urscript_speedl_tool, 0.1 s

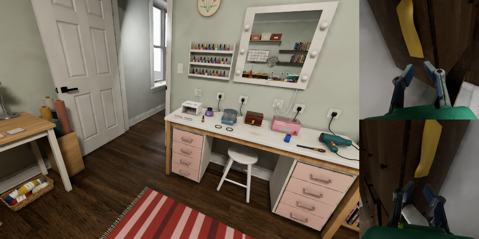R 1365 306 2004, -31 71 -64, -31 -71 -63, 24. L 1495 306 1941, -31 71 -63, 31 71 64, 24. Base. Camera 1353, 2 40 92, 100 -5 0

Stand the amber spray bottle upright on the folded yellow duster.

speedl(in_tool([-0.049, -0.021, -0.014, -0.04, -0.08, 0.17]), a=5) # right
rq_move(114) # right
speedl(in_tool([-0.064, -0.005, -0.016, 0.00, 0.00, 0.00]), a=5) # left
rq_move(114) # left
set_base([0.000, 0.000, 0.00])
